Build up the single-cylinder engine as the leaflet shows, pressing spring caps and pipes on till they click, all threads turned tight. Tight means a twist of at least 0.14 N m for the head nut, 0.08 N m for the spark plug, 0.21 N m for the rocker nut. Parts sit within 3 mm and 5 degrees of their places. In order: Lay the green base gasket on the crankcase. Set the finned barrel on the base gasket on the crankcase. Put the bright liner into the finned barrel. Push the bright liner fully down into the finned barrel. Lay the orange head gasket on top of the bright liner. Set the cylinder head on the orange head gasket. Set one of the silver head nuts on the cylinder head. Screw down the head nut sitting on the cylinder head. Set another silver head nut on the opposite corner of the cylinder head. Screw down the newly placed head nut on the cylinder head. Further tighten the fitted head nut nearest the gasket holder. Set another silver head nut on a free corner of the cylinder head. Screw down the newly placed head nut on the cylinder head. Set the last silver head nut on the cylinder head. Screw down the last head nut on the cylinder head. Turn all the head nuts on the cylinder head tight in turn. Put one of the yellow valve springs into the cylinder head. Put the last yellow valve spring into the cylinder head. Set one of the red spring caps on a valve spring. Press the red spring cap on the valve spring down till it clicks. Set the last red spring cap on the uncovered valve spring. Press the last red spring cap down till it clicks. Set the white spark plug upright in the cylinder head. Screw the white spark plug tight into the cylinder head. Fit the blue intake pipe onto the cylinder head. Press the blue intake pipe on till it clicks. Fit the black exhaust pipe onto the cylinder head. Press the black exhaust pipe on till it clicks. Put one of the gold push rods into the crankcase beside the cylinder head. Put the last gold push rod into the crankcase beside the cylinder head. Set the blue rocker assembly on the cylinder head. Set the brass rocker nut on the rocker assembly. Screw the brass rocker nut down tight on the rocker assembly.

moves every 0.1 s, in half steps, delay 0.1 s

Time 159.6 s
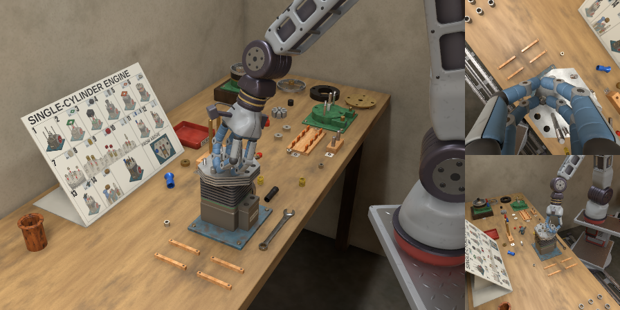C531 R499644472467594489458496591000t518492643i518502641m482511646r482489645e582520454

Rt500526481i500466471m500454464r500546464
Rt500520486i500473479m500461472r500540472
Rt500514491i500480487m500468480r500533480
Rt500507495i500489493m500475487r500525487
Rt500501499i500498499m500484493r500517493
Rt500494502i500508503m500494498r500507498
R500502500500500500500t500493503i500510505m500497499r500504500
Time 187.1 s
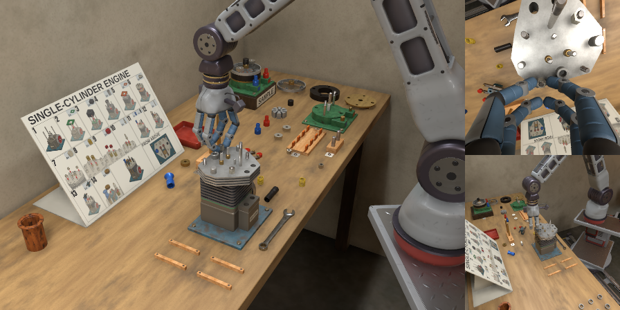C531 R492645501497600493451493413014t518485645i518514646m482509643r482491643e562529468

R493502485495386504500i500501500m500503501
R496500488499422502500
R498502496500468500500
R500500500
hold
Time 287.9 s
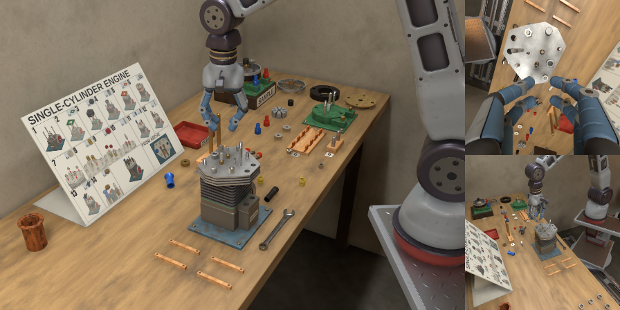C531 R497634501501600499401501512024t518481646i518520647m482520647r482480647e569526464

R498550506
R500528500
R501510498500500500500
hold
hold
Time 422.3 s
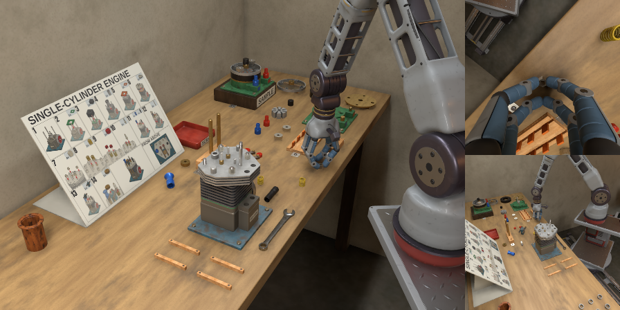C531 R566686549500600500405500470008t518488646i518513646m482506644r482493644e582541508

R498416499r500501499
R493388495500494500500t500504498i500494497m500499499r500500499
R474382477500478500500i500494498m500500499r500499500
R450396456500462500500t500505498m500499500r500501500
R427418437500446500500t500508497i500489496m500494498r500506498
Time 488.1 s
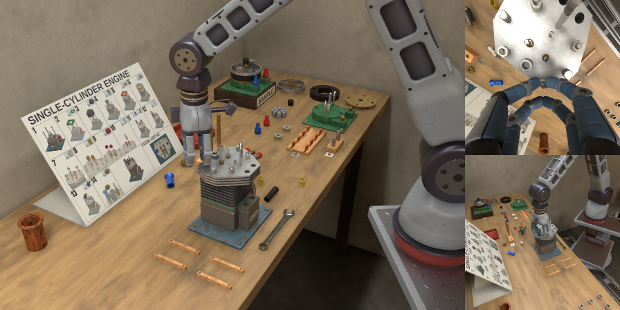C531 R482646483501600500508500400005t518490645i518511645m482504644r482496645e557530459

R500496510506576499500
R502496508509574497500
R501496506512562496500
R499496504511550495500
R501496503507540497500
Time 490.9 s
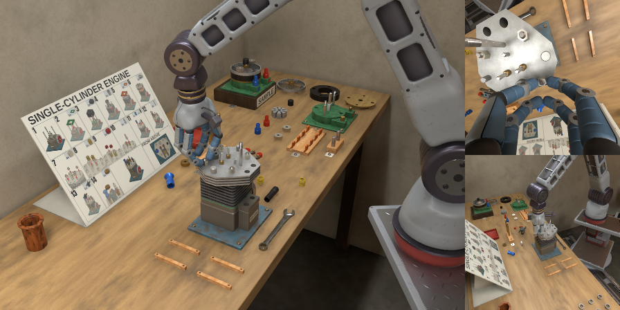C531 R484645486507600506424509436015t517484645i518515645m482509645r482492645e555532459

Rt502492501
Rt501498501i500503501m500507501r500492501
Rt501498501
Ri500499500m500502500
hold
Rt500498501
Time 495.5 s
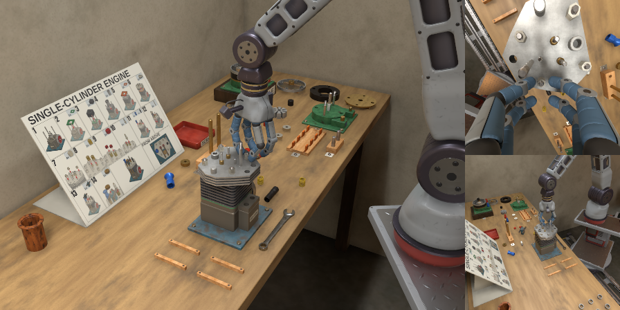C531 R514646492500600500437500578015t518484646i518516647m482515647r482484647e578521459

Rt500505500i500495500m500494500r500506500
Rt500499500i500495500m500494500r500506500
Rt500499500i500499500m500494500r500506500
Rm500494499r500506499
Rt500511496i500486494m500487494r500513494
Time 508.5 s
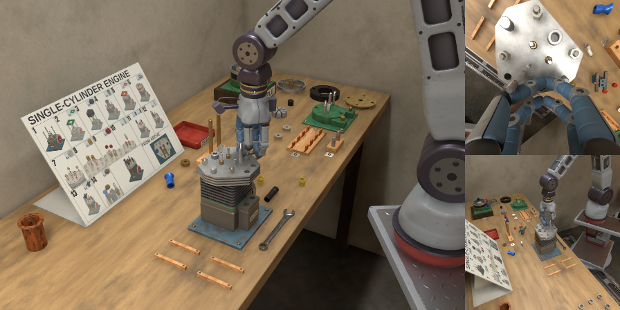C531 R513646491499600500476499597000t521499641i518509646m482509646r482492646e578521458

Rt497475507i500509501
R517504497t496474507
R510504500499496497500t497480504i500501500
R500500500501494498500t499501500
R499500502500488500500t500507499
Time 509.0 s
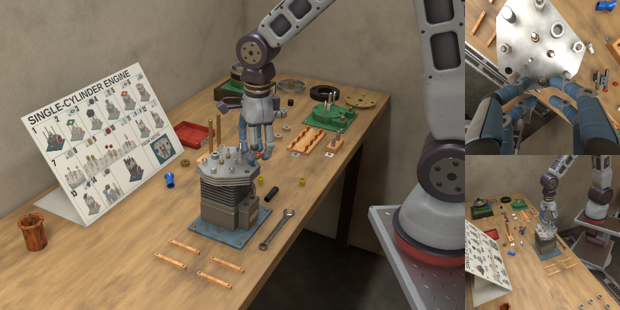C531 R516645491500600500473500596033t518470648i518519647m482519646r482481646e579521458

R498500503500480500500t501510498
R497500508500466500500t501507498
R495500507500456500500t501503499
R497500505500462500500
R498500503500474500500
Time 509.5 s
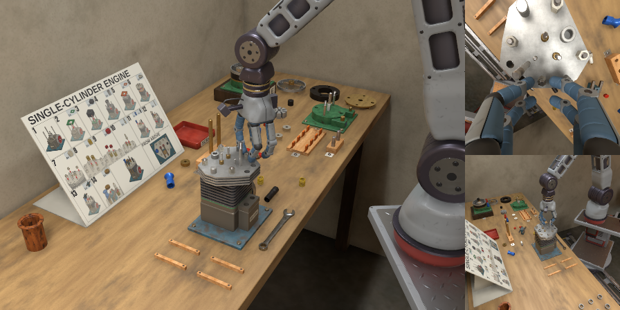C531 R515645492500600500449500586022t519481646i518519647m482519646r482481646e578521459

R498500503500486500500
hold
hold
hold
R501502498500502500500t500503500i500497500m500497500r500503500
R501504498500504500500t500504500i500495500m500496500r500504500
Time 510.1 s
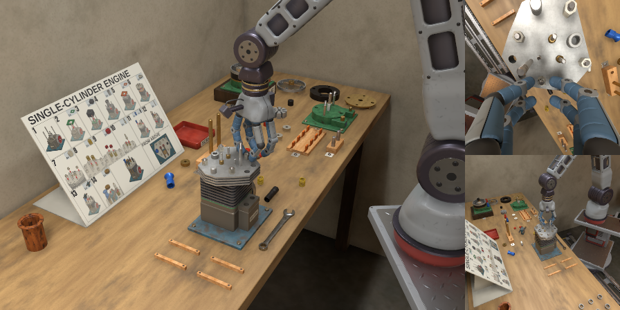C531 R515646492500600500442500581022t519481646i518519647m482519646r482481646e578521459

R500504500500504500500t500504500m500496500
Rt500504500i500495500m500495500r500504500
Rt500504500i500495500m500496500r500504500
Rt500504500m500496500r500504500
Rt500499500i500495500m500495500r500504500
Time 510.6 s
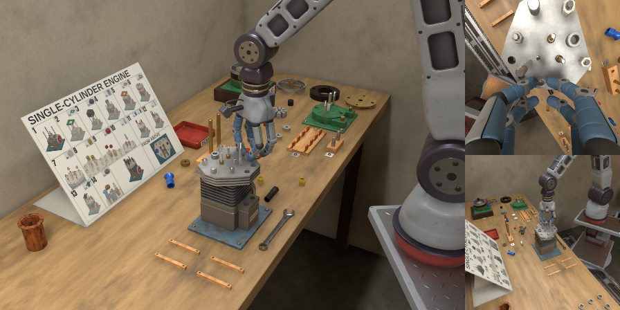C531 R515646492500600500443500582011t519486647i518513647m482513646r482487646e578521459

Ri500501500r500504500
Rm500495500r500504500
Ri500501500m500495500r500504500
Rm500495500r500505500
Ri500499500m500499500r500501500
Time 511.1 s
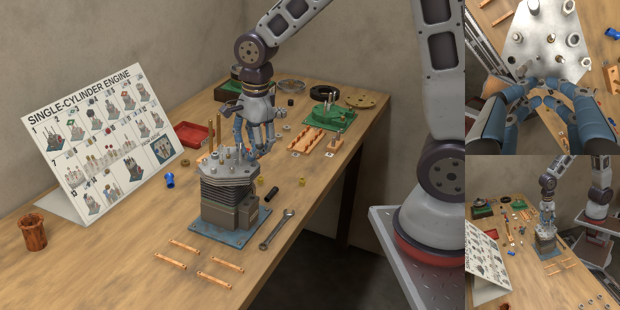C531 R515646492500600500443500582012t519485646i518513646m482507647r482493647e578521459

Rt500518492i500475487m500476485r500524486
Rt500533479i500455466m500457463r500543463
Rt500542468i500447447m500449444r500551445
Rm500451447
Ri500448449m500451447r500549448
R501500498500512500500t499539470m500451448
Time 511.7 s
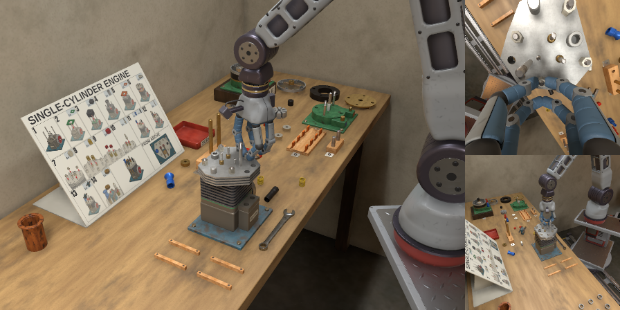C531 R515646492500600500443500582005t519489645i518510645m482504644r482495644e578521459

R503500495500534500500
R505500493500544500500
R503500495500538500500
R502500497500524500500
hold
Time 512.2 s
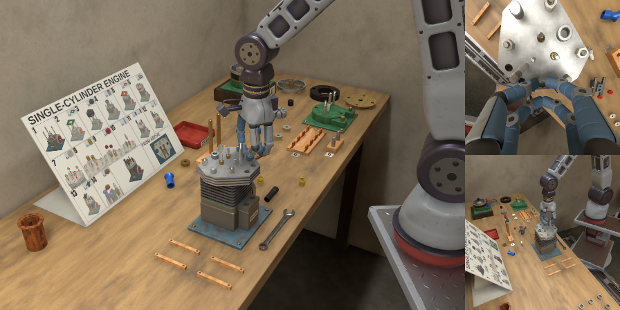C531 R515646491500600500467500594005t516489644i518510645m482504644r482495644e578521458

R503500499
hold
hold
R504500498498512499500
R503500495498524499500
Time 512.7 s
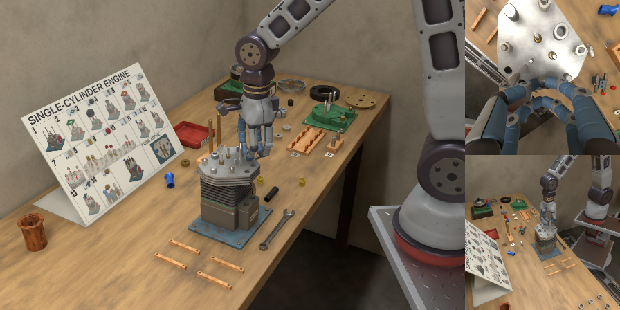C531 R515646491500600500470500595005t516489644i518510645m482504644r482495644e579521458

R503500495500524500500t503539471i499448449
R504500498500518500500
hold
hold
Ri499448449
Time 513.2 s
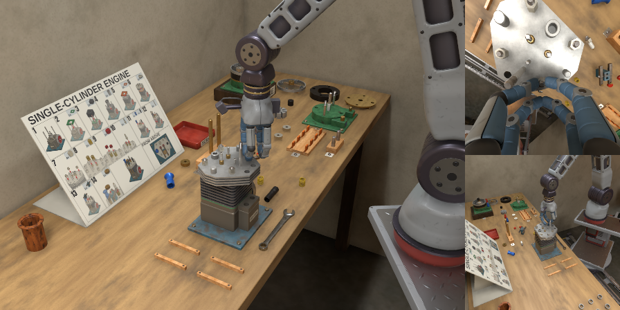C531 R516646490500600500484500599006t517489645i518510645m482504644r482495644e579521458

Ri499448449
Ri498448449
Ri498448449
Rt501531480i498455465m500458464r500542464
R501500498t500512495i499482492m500483491r500517491
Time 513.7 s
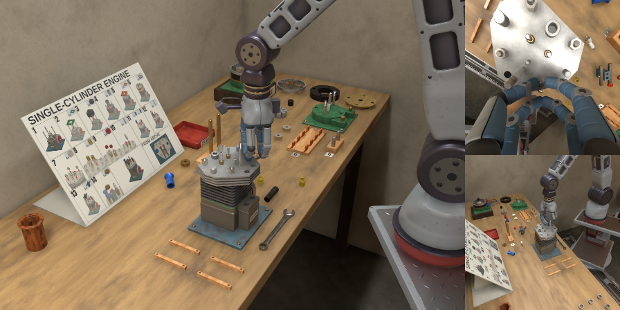C531 R515646490500600500484500599007t517488645i518511645m482505645r482495645e579521458

Rt500499500i500499500m500499500r500501500
Ri500501500m500501500r500499500
R503500499500502500500t501499500
Rm500500499r500500499
Rt500498499i500501499m500501499r500499499
Rt500493500i500505500m500507500r500493500
Rt501491501i500506501m500511501r500490501
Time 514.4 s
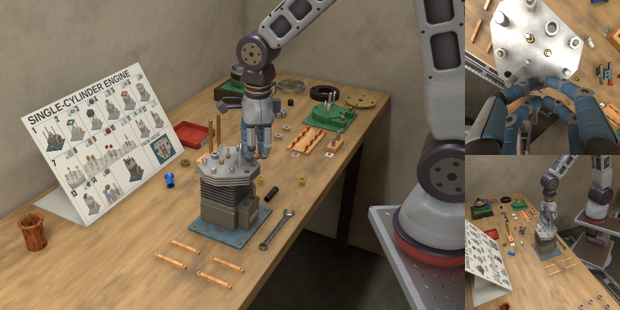C531 R516646490500600500485500599015t517484645i518515645m482508645r482491645e579521458

Rt501494502i500506501m500511502r500490502
Rt501498501i500505501r500493501
Ri500505501
Rt500501500i500502500m500502500
Rt500504499i500494498m500494498r500506498
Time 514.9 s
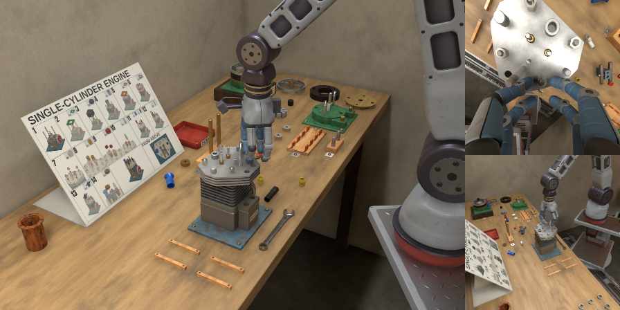C531 R516646490500600500485500599025t518479646i518520646m482519647r482481646e579521458

Rt500511496i500483494m500484493r500516494
Rt500518493i500473489m500474488r500526488
Rt500498502i500505502m500506502r500494502
R501496498t500493503i500509503
R501480498t500492504i500511504
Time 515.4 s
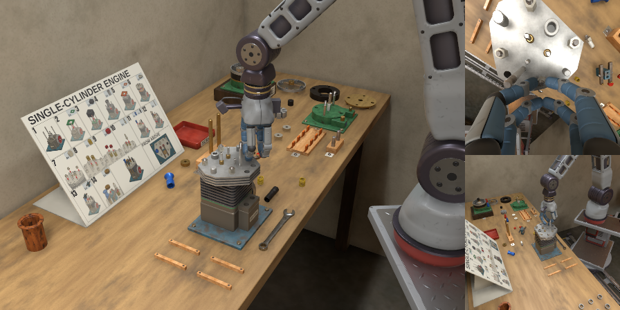C531 R516645490500600500485500599020t518482646i518518646m482515646r482485646e579521458

R500460500t500496501i500506502
R497430501500496500500t500499500i500501500
R494414501501488498500t500501499
R485428507501464498500i500498499
R474458513498436499500i500499500
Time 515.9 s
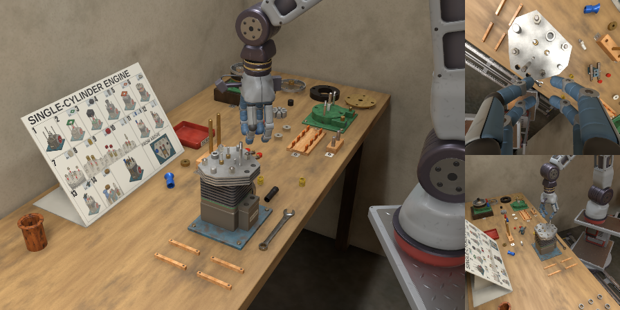C531 R515630490500600501474500596024t518480646i518520647m482519647r482481646e587519454

R466486521498418499500
R464504521500410500500
R462514520500408500500
R463516518500408500500
R465518519500408500500
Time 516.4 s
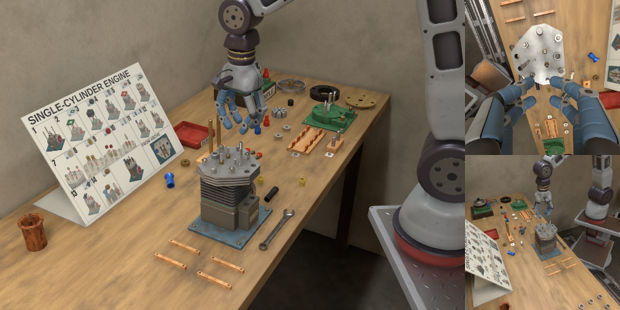C531 R504630496501600500409501542023t518480646i518520647m482519647r482481646e578521458

R465518519500408500500
R465518519500408500500
R463518518502408501500
R465522519502412501500
R469530517500420500500
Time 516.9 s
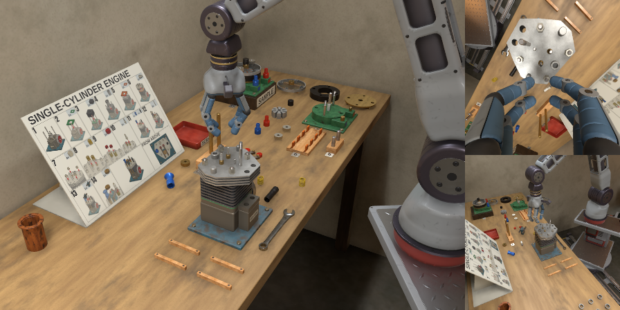C531 R495635501501600500407501463023t518480646i518520647m482519647r482481646e569525463

R479538512500446500500
R489538505500472500500
R497526501
hold
hold
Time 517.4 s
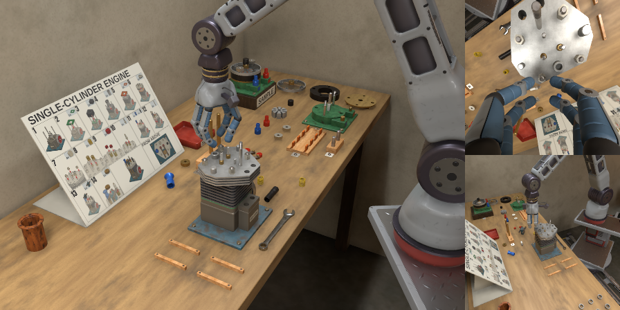C531 R493642502501600500416501446023t518480646i518520647m482519647r482481646e563528466

hold
hold
R500516500
R499528502
R499524502
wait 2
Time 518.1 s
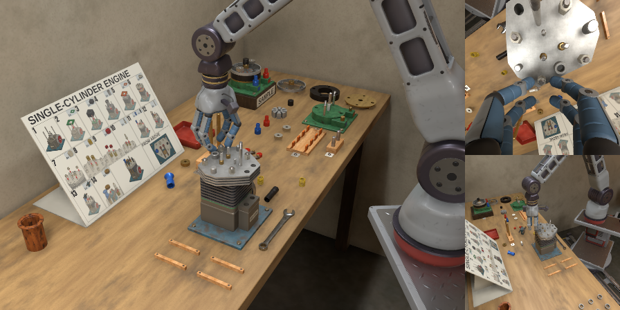C531 R493646502501600500416501446023t518480646i518520647m482519647r482481646e562529467

hold
R503502499499500502500t500503500i500496500m500496500r500503500
R503504499t500504500i500495500m500495500r500505500
Rt500504500i500495500m500495500
Rt500504500i500495500m500495500r500505500
Rt500504500i500495500m500495500r500505500
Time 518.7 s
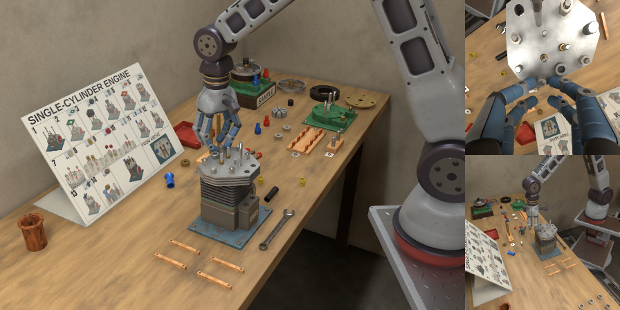C531 R493646502500600499416500446014t518485646i518515646m482514647r482485647e562529467

Rt500504500i500495500m500495500r500505500
Rt500504500i500495500m500495500r500505500
Rt500499500i500501500m500495500r500505500
Ri500501500m500495500r500505500
Rm500495500r500505500
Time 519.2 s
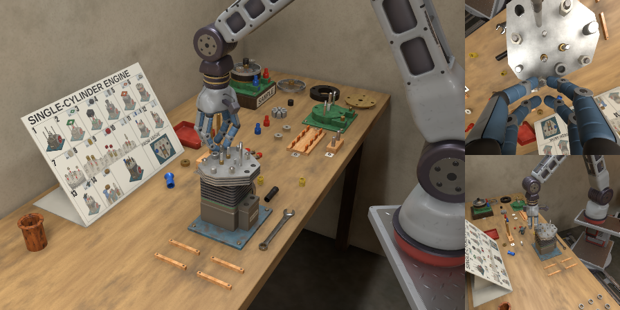C531 R493646502500600499416500446011t518487647i518513647m482508647r482492647e562529467

Rt500518492i500474488m500476486r500523487
Rt500534479i500454467m500457464r500542465
Rt500543466i500445446m500449442r500551443
Rm500450445r500550446
R500500500502506501500t500541467
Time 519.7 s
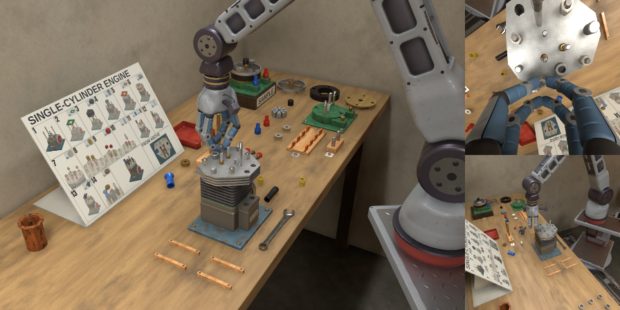C531 R493646502500600499415500447005t518490645i518511645m482504645r482496645e562529467

R503500502502526501500t500540468i500446447m500451446
R505500503500546500500
R508500503500558500500
R508500503500558500500
R508500503500546500500
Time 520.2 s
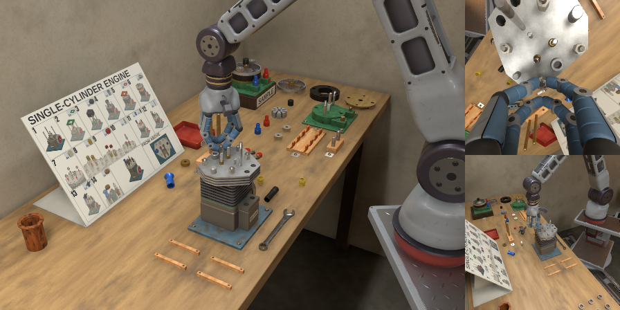C531 R495646503500600500402500482005t518490645i518511645m482504645r482496645e563529467

R504500501500532500500
hold
hold
hold
R504500501498524499500
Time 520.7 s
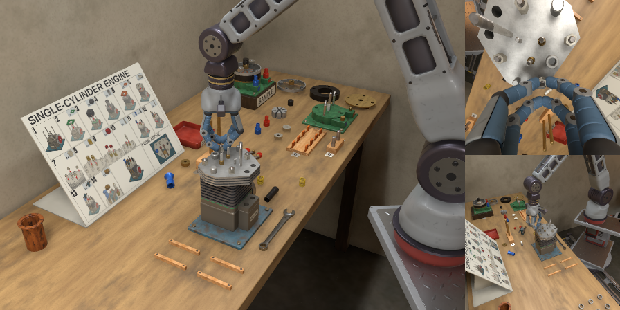C531 R496646503500600500400500496005t518490645i518511645m482504645r482496645e564528467

R507500500498548499500
R510500500500558500500
R510500500500558500500
R509500497500558500500
R509500497500556500500
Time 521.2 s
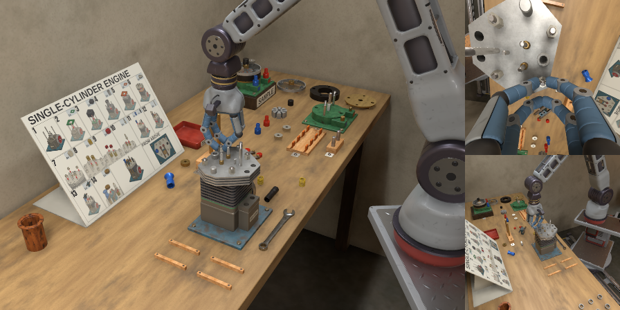C531 R498646502499600500412500547005t518490645i518511645m482504645r482496645e565528466

R507500497501544498500
R506500499499530497500
R503500499498516499500
hold
hold
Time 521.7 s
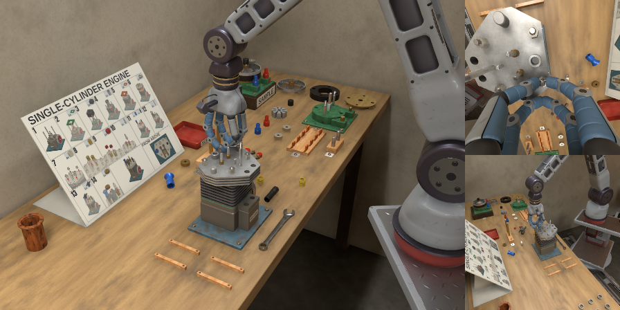C531 R499646502500600500423500563005t518490645i518511645m482504645r482496645e566527466

R502498501500498500500t501532479i500454465m500458463r500542464
R502496501500496500500t500512495i500481492m500482491r500518491
R501496503500494500500t500499500i500499500m500499500r500501500
R499496502500490500500i500500499m500501500r500499500
R498498503500474500500t500500499i500500499
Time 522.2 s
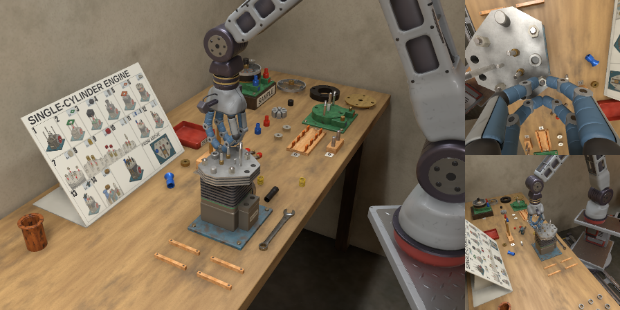C531 R499646502500600500420500560010t518487646i518513647m482506646r482493646e566527466

R495498504500454500500t500500499i500500499r500500499
R488498504501422498500t500498499i500501499m500501499r500499499
R482498505501394498500t500493500i500506500m500508500r500492500
R480502501500380500500t500489501i500508500m500513500r500488500
R482504497500384500500m500512501r500489501
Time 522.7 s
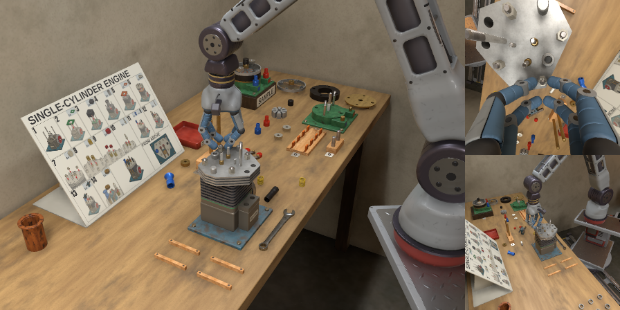C531 R495646503500600500402500480025t518479646i518520646m482515646r482485646e563528467

R488504496500424500500t500497501i500502501
Rt500501501
Rt500500501i500500501
R500500500t500502500i500499500m500501500r500499500
Ri500498500m500499500r500501500
R499502502t500505500i500495500m500495500r500504500
Rt500505500i500495500
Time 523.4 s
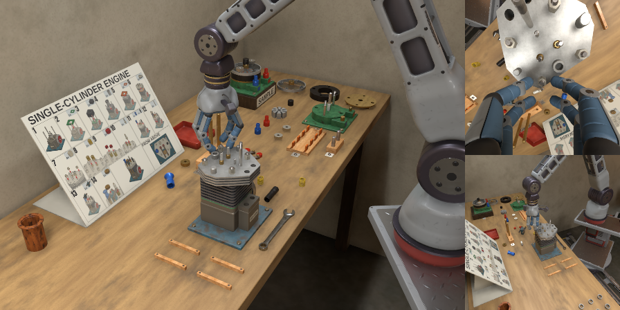C531 R494646503500600500409500459024t518480646i518520647m482519646r482481646e562529467

R499504502t500505500i500495500m500495500r500504500
Rt500505500i500495500m500495500r500504500
Rt500505500i500495500m500495500r500504500
Rt500505500i500495500m500495500r500504500
Rt500505500i500495500m500495500r500504500
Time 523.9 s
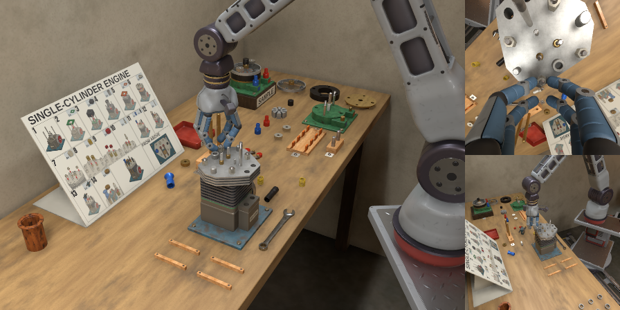C531 R494646503500600500409500459011t518486647i518513647m482511647r482487646e562529467

Rt500499500i500499500m500495500r500504500
Rt500499500m500495500r500504500
Ri500500499m500495500r500504500
Rr500505500
Rt500501500i500499500m500499500r500501500
